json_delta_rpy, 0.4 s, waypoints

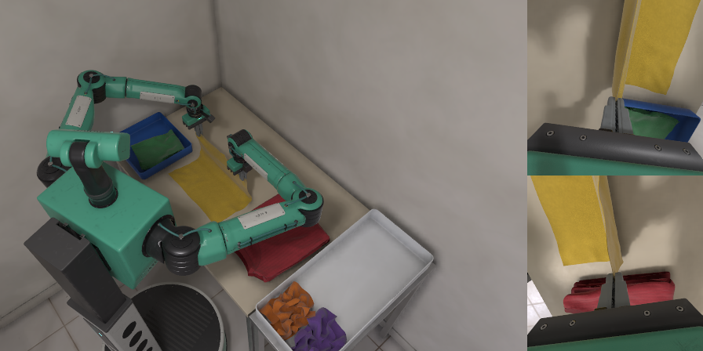R 553 -117 176, 1 0 -100, 95 -31 1, 2. L 652 177 174, 1 0 -100, -95 31 -1, 2. Base. Camera -297 -754 1543, 52 33 -79, 53 -85 0

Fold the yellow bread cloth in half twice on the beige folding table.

{"right": {"position": {"x": -5.3, "y": 1.7, "z": 1.9}, "rotation": {"roll": 0.0, "pitch": 0.2, "yaw": 0.0}, "grip": 0.04}, "left": {"position": {"x": -4.8, "y": 1.7, "z": 1.6}, "rotation": {"roll": 0.0, "pitch": 0.2, "yaw": 0.0}, "grip": 0.00}}
